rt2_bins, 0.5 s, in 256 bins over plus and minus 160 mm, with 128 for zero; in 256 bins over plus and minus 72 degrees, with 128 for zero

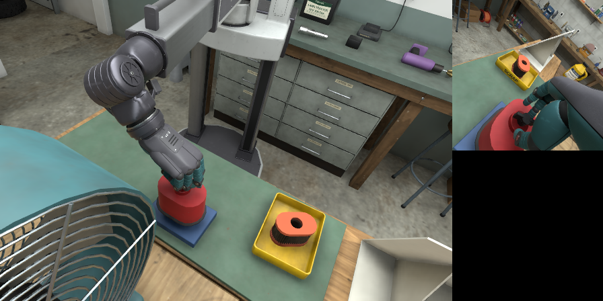R 781 111 155, 0 0 -100, 7 100 0, 33, tips 15 24 122, 23 82 123, 6 63 123, -9 32 78, -18 32 70. Camera 1111 240 610, -70 -10 -71, -28 95 13

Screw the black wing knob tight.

0 128 128 128 128 128 128 183 128 134 128 128 132 128 128 128 128 128 128 128 128 128 128
